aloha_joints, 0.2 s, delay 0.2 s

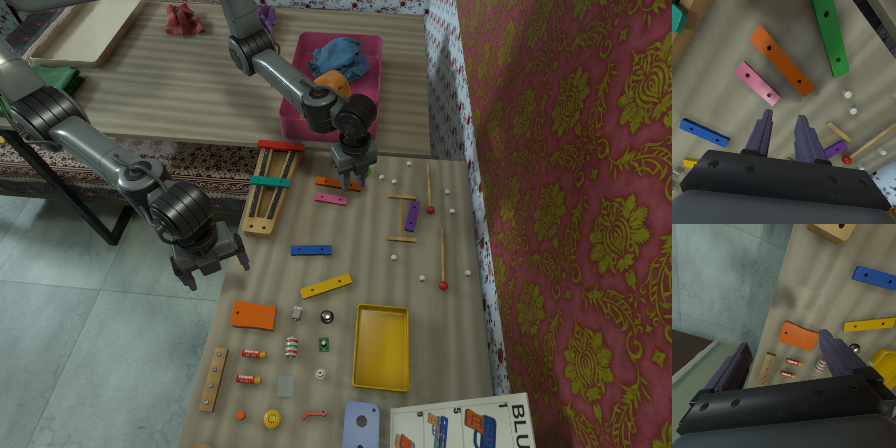R joints 28 -15 -26 66 0 -98 29, 533 32 945, 0 0 -100, 0 100 0, 94. L joints -2 3 14 99 27 -99 -41, 391 391 881, 0 0 -100, 2 100 0, 33. Torso joints 567. Base. Camera 929 107 1618, -50 22 -84, 41 91 0
[-0.044, 0.058, 0.244, 1.733, 0.464, -1.722, -0.724, 0.35, 0.491, -0.259, -0.448, 1.152, -0.001, -1.702, 0.514, 1.00, 0.567, 0.000, 0.000, 0.000]

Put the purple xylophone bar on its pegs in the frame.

[0.088, 0.072, 0.357, 1.575, 0.310, -1.687, -0.958, 0.35, 0.492, -0.260, -0.447, 1.150, -0.001, -1.702, 0.514, 1.00, 0.567, 0.000, 0.000, 0.000]
